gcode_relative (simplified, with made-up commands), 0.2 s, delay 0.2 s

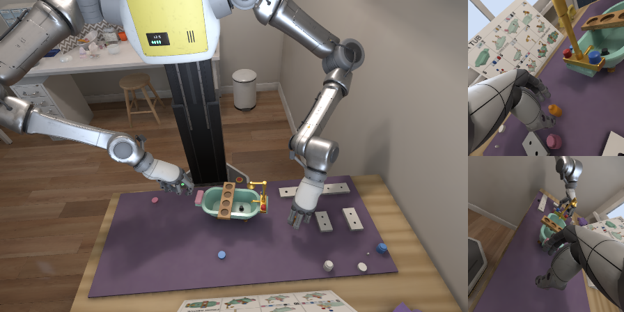R 445 -35 121, 0 0 -100, 20 98 0, 57, tips 13 14 134, 26 87 136, 7 87 135, -11 44 71. L 550 358 64, 2 -1 -100, -86 50 -2, 42, tips 14 -22 134, 26 -80 135, 7 -80 135, -11 -43 71. Base. Camera 947 163 780, -69 1 -72, 6 100 -5

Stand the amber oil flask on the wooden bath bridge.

T2 G91 G1 X-0.9 Y-1.0 Z-10.3
